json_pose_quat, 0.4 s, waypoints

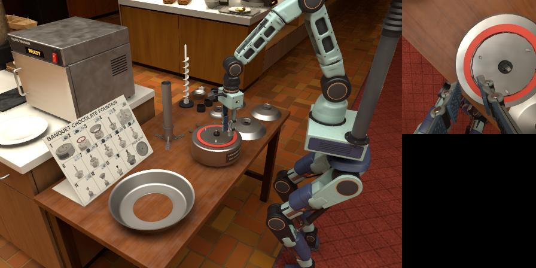R 419 158 184, 1 0 -100, 77 -64 1, 32. Base. Camera 151 1313 923, 27 -80 -54, -95 -33 1
{"arm": {"position": [0.419, 0.158, 0.184], "rotation": [0.002, 0.906, 0.422, 0.002], "gripper": 0.032}, "base": [0.000, 0.000, 0.000]}

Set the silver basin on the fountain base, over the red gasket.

{"arm": {"position": [0.419, 0.158, 0.188], "rotation": [0.002, 0.906, 0.423, 0.001], "gripper": 0.036}}
